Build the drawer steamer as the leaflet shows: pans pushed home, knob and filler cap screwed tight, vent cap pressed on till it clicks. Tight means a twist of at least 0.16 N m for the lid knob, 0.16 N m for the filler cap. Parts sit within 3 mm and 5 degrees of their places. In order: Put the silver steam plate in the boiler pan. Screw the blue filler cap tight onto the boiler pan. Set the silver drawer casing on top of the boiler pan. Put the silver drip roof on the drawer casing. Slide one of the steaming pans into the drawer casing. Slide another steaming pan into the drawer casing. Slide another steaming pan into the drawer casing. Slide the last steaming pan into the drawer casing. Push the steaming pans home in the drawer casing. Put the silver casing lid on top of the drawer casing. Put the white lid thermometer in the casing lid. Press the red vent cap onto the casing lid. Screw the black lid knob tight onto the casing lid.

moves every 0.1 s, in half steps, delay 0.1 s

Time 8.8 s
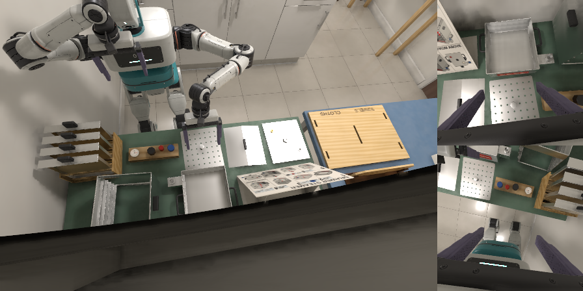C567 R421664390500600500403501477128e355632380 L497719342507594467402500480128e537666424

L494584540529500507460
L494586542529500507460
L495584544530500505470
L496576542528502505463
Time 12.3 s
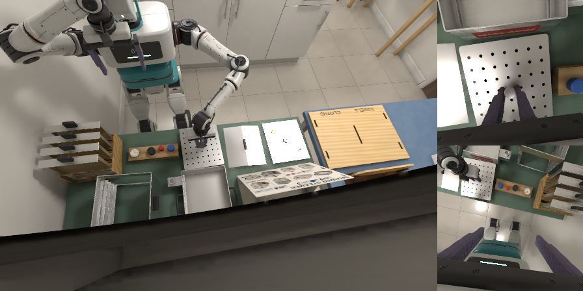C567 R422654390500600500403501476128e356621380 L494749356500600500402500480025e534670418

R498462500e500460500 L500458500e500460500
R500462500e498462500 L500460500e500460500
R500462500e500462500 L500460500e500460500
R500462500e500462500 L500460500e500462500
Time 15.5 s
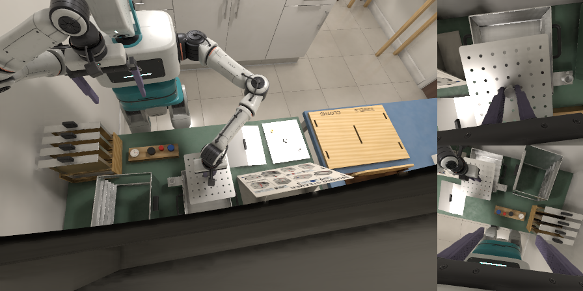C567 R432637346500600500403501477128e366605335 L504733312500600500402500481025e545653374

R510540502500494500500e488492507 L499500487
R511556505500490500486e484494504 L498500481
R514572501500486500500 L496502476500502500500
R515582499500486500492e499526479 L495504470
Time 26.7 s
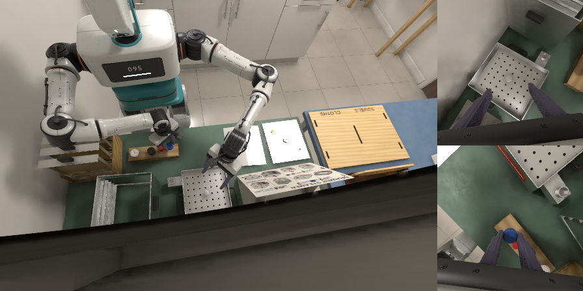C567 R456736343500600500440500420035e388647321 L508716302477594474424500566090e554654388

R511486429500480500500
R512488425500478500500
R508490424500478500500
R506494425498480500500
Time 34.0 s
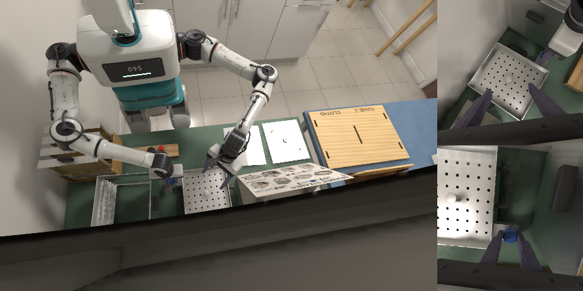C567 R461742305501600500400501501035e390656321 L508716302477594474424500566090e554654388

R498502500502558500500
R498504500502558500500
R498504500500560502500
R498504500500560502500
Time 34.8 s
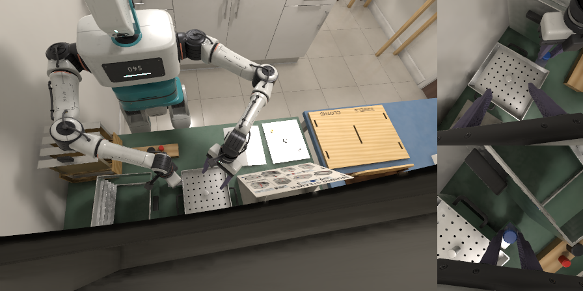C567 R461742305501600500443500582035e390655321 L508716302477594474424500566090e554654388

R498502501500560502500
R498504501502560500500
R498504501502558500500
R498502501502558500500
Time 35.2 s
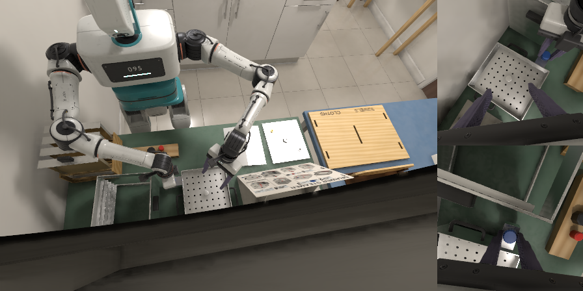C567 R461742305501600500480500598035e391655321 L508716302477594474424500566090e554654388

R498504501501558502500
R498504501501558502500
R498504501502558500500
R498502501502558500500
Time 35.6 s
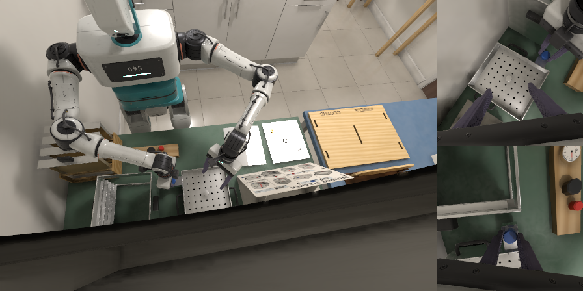C567 R461742305500600500525500597035e391654321 L508716302477594474424500566090e554654388

R498504501502558500500
R497504503502558500500
R497504503502558500500
R497504503502558500500
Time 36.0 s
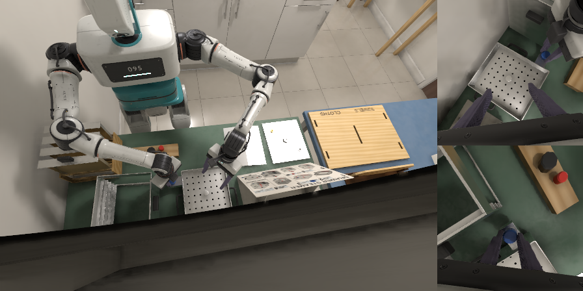C567 R461742305500600500565500576035e391654321 L508716302477594474424500566090e554654388

R497504503502560500500
R497504503502560500500
R497504503502558500500
R497504503502558500500
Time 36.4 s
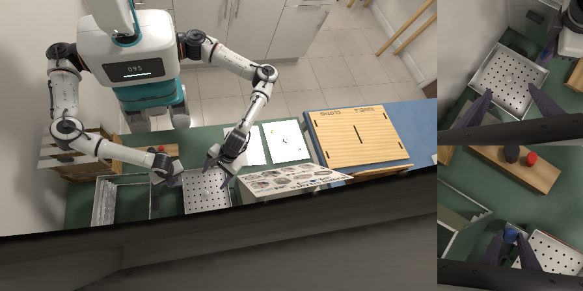C567 R461742305500600499592500540035e391653321 L508716302477594474424500566090e554654388

R499504504502558500500
R499504504502558500500
R499504504502558500500
R499504504502558500500
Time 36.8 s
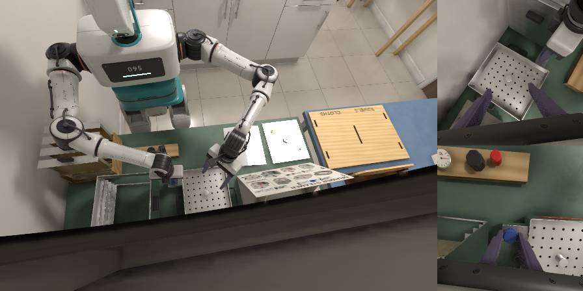C567 R461743305500600500600500495035e391653322 L508716302477594474424500566090e554654387

R499502504502558500500
R499504504502558500500
R499504504502558500500
R499502504502558500500
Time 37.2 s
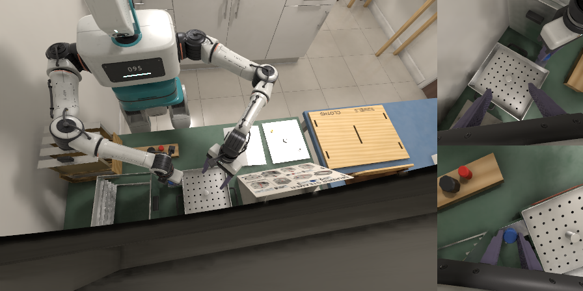C567 R461743305500600500588500452035e391652322 L508716302477594474424500566090e554654388

R499504504502558500500
R499504504500558500500
R500504502500558500500
R500502502502558500500
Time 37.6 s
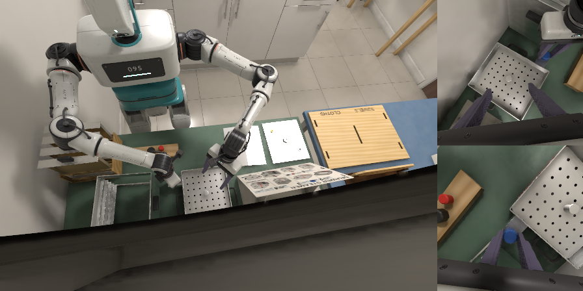C567 R461743305500600500558500418035e392652322 L508716302477594474424500566090e554654388

R500502502502544500500
R500502502502520500500
hold
hold
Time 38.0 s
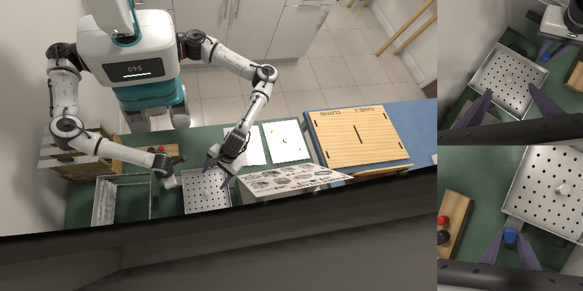C567 R461743305500600500540500409035e392651322 L508716302477594474424500566090e554654388

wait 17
R500500500500500500519
hold
hold
hold
hold
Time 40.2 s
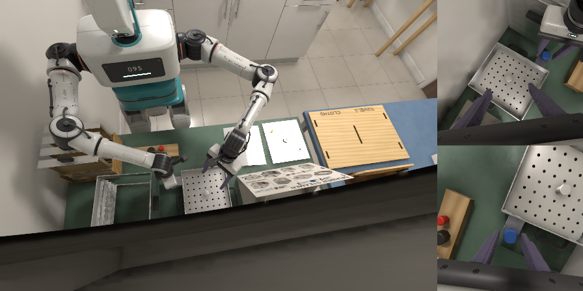C567 R461743305500600500540500409054e392651322 L508716302477594474424500566090e554654388

hold
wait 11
R500500500500486500500
R500500500500462500500
R500500500500446500500
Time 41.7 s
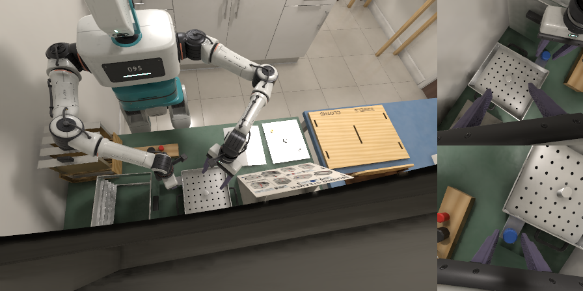C567 R461743305500600500553500415054e392652322 L508716302477594474424500566090e554654388

R500500500500440500500
R500500500500440500500
R500500500500440500500
R500500500500440500500
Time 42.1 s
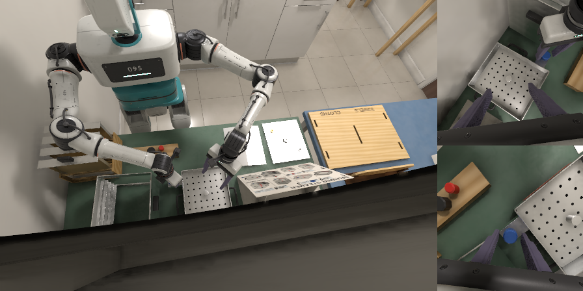C567 R461743305500600500585500448054e391653322 L508716302477594474424500566090e554654388

R500500500500440500500
R500500500500440498500
R500500498500440498500
R500500498500440500500
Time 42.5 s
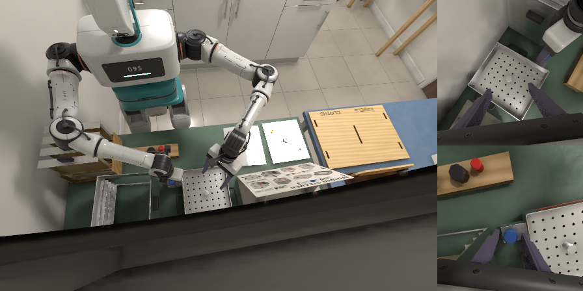C567 R461743305500600501600500492054e391654321 L508716302477594474424500566090e554654388

R500500500500442500500
R500500502500442500500
R500502500500440500500
R500502500500440500500
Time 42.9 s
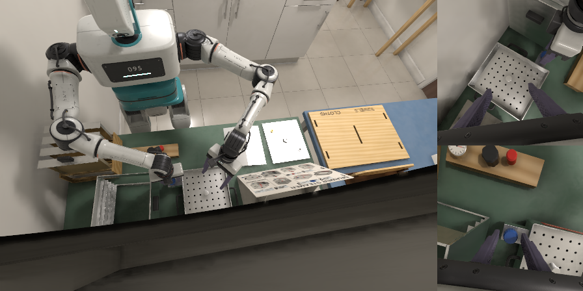C567 R461743305500600501593500537054e391655321 L508716302477594474424500566090e554654388

R500500500500440500500
R500498500500440498500
R500500500500440498500
R500500500500440500500
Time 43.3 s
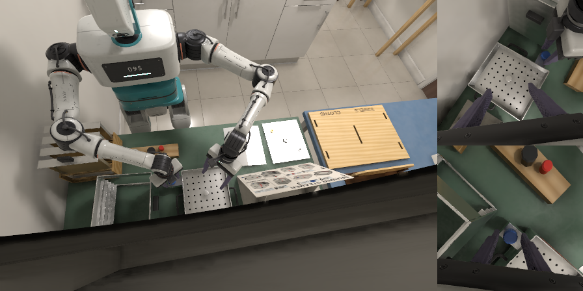C567 R461743305500600501566499575054e390655321 L508716302477594474424500566090e554654388

R500500500500442500500
R500500500500442500500
R498500500500440500500
R500500500500440500500
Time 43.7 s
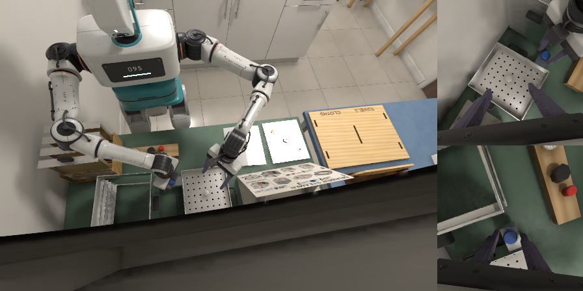C567 R461743305500600501520499598054e390656321 L508716302477594474424500566090e554654388

R500500500500440500500
R500500500500440498500
R500500500500440498500
R500500500500440500500
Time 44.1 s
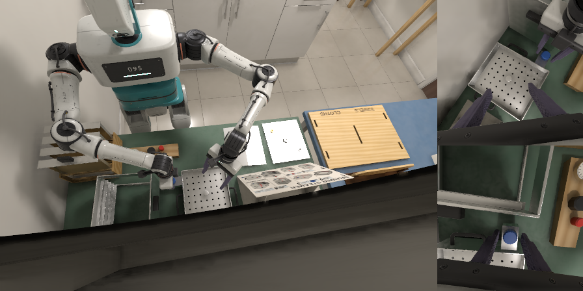C567 R461743305501600501479499598054e390657321 L508716302477594474424500566090e554654388

R500500502500454500500
R500500500500480500500
hold
hold
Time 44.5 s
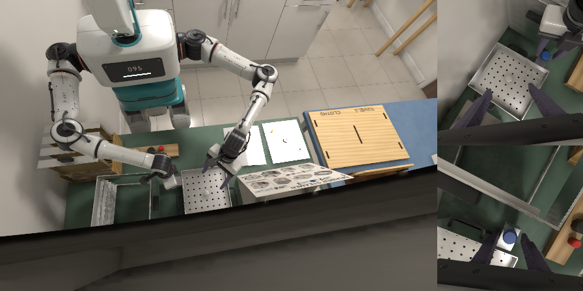C567 R461743305500600501460499592054e390657321 L508716302477594474424500566090e554654388

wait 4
R500500500500500500492
hold
hold
R500500500500500500492
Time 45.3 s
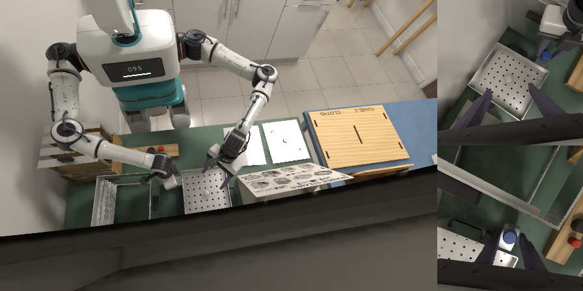C567 R461743305500600501460499592038e390657321 L508716302477594474424500566090e554654388

hold
R500500500500500500492
hold
hold
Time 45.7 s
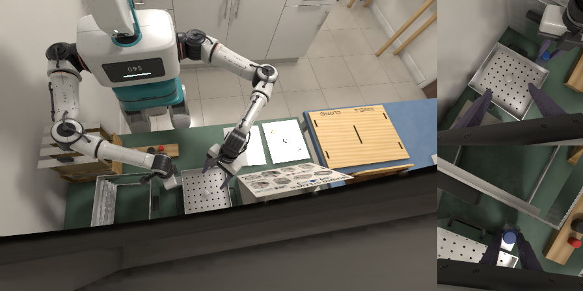C567 R461743305500600501460499592035e390657321 L508716302477594474424500566090e554654388

hold
R500500500500500500492
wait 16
R500500500500506500500
R500500500500518500500
R500500500500528500500
R500500500500530500500
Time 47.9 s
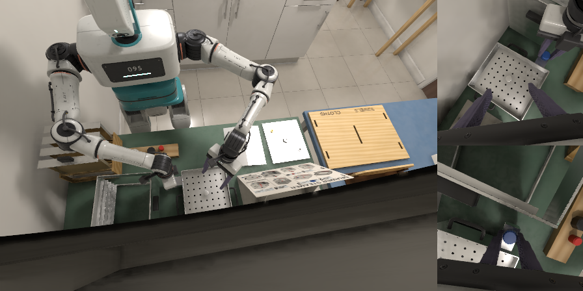C567 R461743305500600501468499595035e390657321 L508716302477594474424500566090e554654388

R500500500500530500500
R500500500500530500500
R500500500500530500500
R500500500500530500500
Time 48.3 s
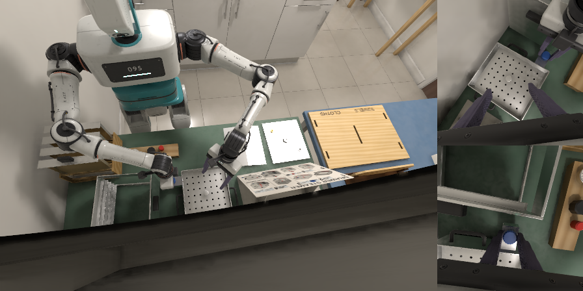C567 R461743305500600501491499600035e390657321 L508716302477594474424500566090e554654388

R500500500500530500500
R500500500500530500500
R500500500500530502500
R500500500500530502500
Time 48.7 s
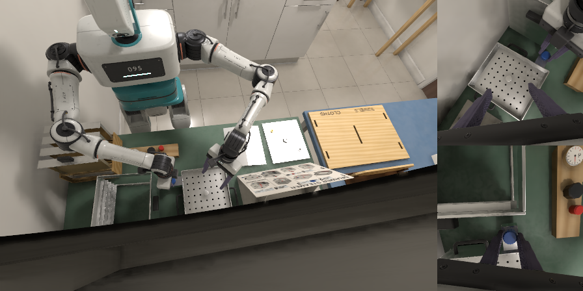C567 R461743305501600501515499599035e390657321 L508716302477594474424500566090e554654388

R500500500500530500500
R500500500500530500500
R500500500500530500500
R500500500500530500500
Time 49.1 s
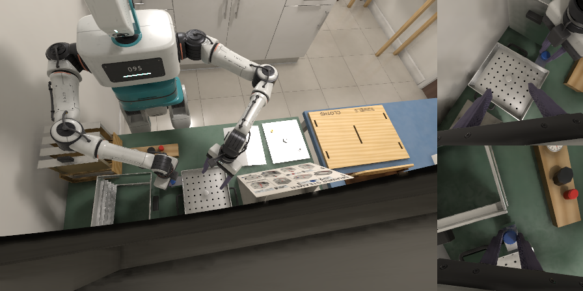C567 R461743305500600501538499593035e390656321 L508716302477594474424500566090e554654388

R500500500500528500500
R500500500500528500500
R500500500500522500500
R500500500500512500500
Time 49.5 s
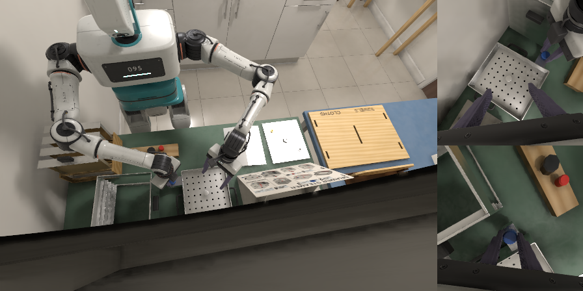C567 R461743305500600501557499582035e390656321 L508716302477594474424500566090e554654388

hold
hold
R500500500500504500500
R500500500500530500500
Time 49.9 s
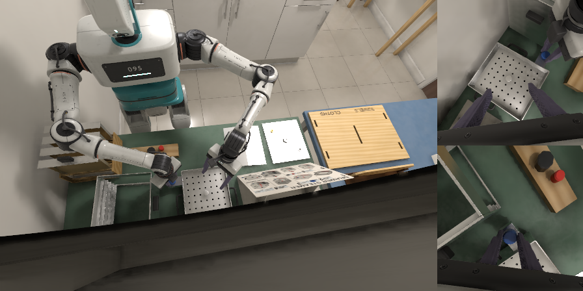C567 R461743305500600501560499580035e390656321 L508716302477594474424500566090e554654388

R500500500500556500500
R500500500500568500500
R500500500500570500500
R500500500500570502500
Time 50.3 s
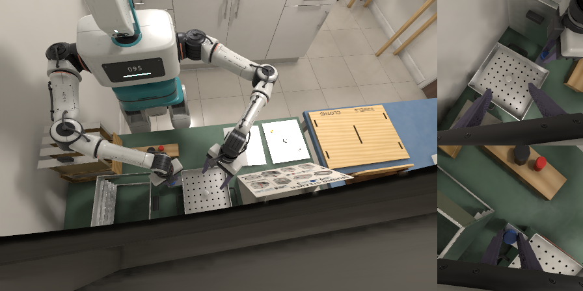C567 R461743306501600500588499548035e390656321 L508716302477594474424500566090e554654388

R500500500500570502500
R500500500500570500500
R500500500500570500500
R500500500500570500500
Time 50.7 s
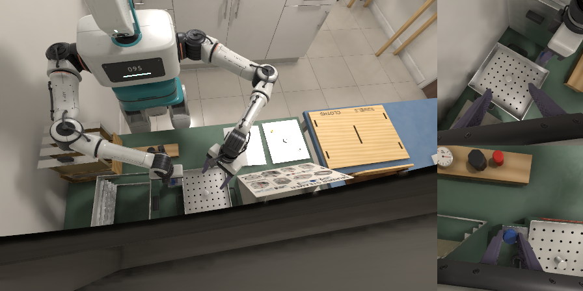C567 R461743306501600500600499496035e390656321 L508716302477594474424500566090e554654388

R500500500500570500500
R500500500501570502500
R500500500501570502500
R500500500500570500500
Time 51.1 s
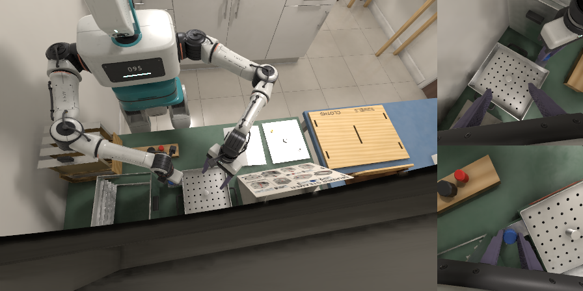C567 R461743306500600500584500445035e391655321 L508716302477594474424500566090e554654388

R500500500500570500500
R500500500500570500500
R500500500500570500500
R500500500502570500500
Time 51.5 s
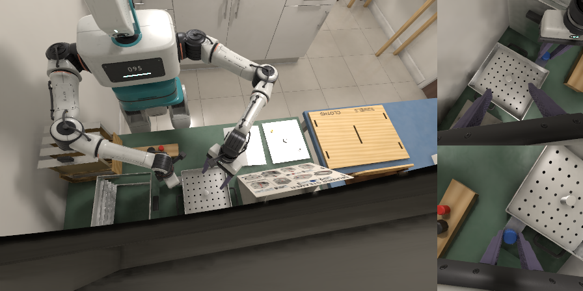C567 R462743305500600500537500407035e391655321 L508716302477594474424500566090e554654388

R500500500500564500500
R500500500500540502500
hold
hold
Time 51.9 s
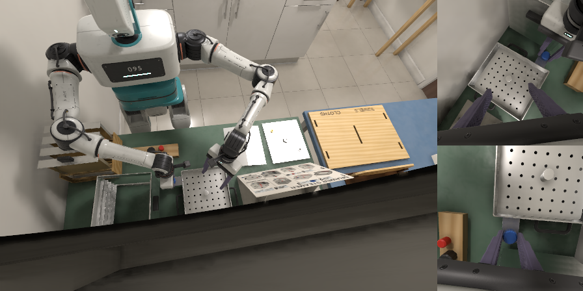C567 R462743305500600500507500400035e391654322 L508716302477594474424500566090e554654387

R500500500500500500519
hold
hold
hold
hold
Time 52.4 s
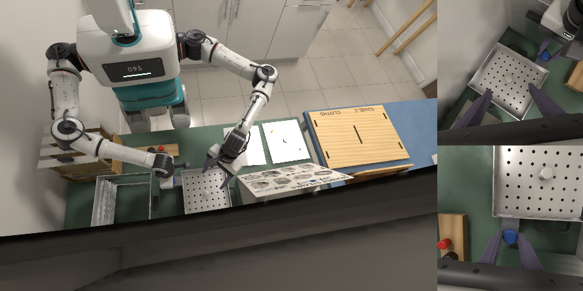C567 R462743305500600500506500400054e391654322 L508716302477594474424500566090e554654388

hold
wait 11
R500500500500486500500
R500500500500462500500
R498500500500446500500
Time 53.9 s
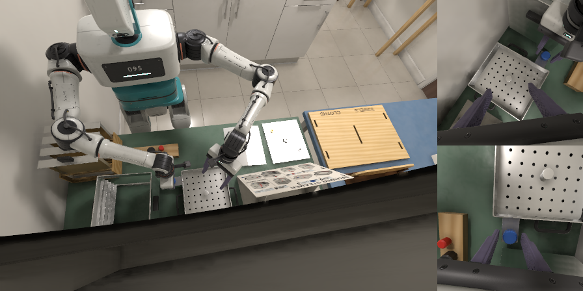C567 R462743305500600500515500401054e391655322 L508716302477594474424500566090e554654388

R498500500500440500500
R500500500500440500500
R500500500500440500500
R500500500500440500500
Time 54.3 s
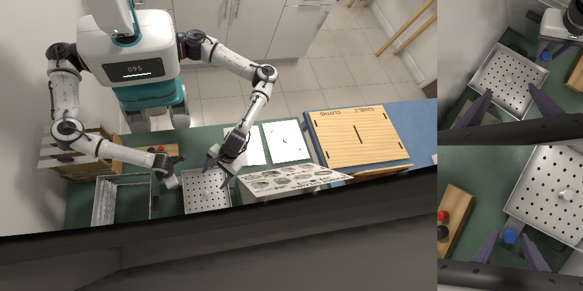C567 R462743305500600500557500418054e391655321 L508716302477594474424500566090e554654388

R500500500500440500500
R500500500500440498500
R500500498500440498500
R500500498500442500500
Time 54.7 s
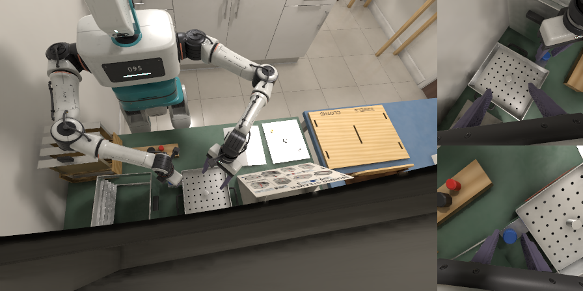C567 R461743305501600500591499458054e390656321 L508716302477594474424500566090e554654388

R500500500500442500500
R500500502500440500500
R500500500500440500500
R500500500500440500500
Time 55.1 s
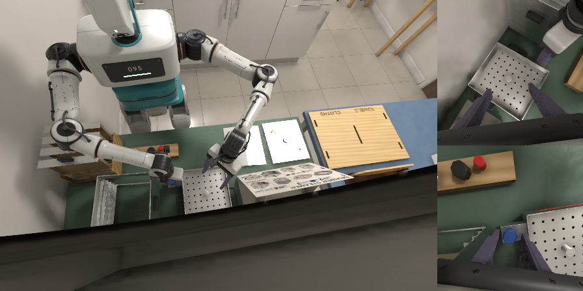C567 R461743305500600500600500503054e390657321 L508716302477594474424500566090e554654388

R500500500500440500500
R500500500500440500500
R500500500500440498500
R500500500500440498500
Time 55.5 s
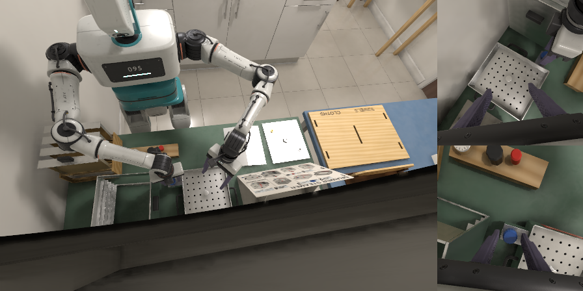C567 R461743305500600501590500543054e390657321 L508716302477594474424500566090e554654388

R500500500500442500500
R500500500500442500500
R500500500500440500500
R500500500500440500500
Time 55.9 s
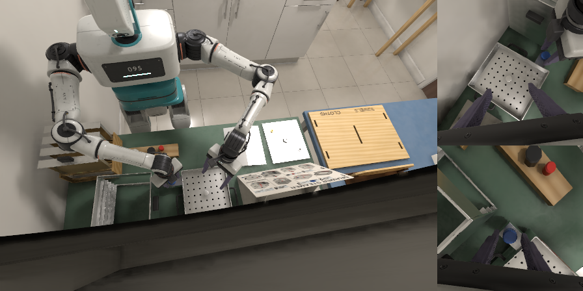C567 R461743305500600501562499578054e390658321 L508716302477594474424500566090e554654388

R500500502500440500500
R500500500500440500500
R500500500500440498500
R500500500500440498500
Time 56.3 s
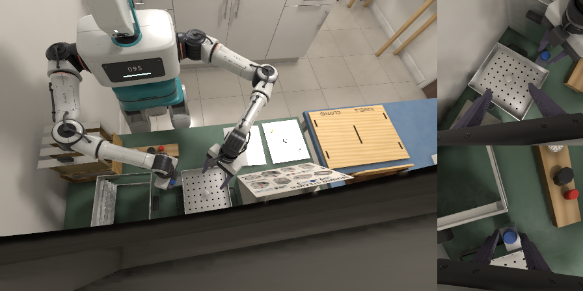C567 R461743305500600501520499598054e390658321 L508716302477594474424500566090e554654388

R500500500500454500500
R500500500500480500500
hold
hold
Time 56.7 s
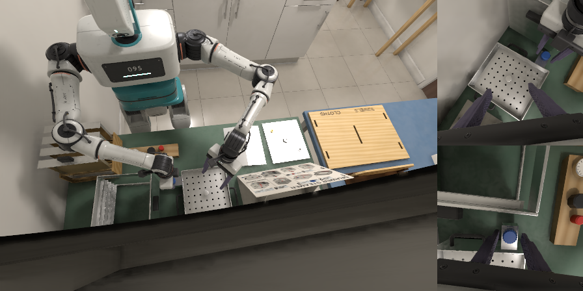C567 R461743305500600501493499600054e390658321 L508716302477594474424500566090e554654388

hold
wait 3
R502500500500500500492
hold
R500500500
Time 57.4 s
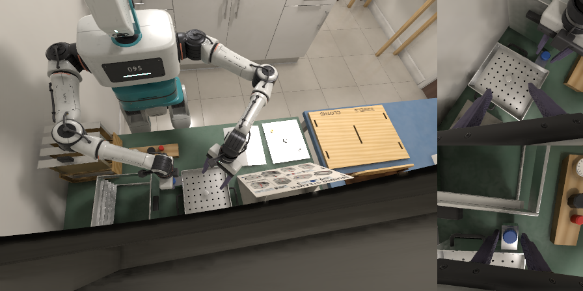C567 R461743305501600501494499600047e390658321 L508716302477594474424500566090e554654388

R498500500500500500492
hold
R500500500500500500492
hold
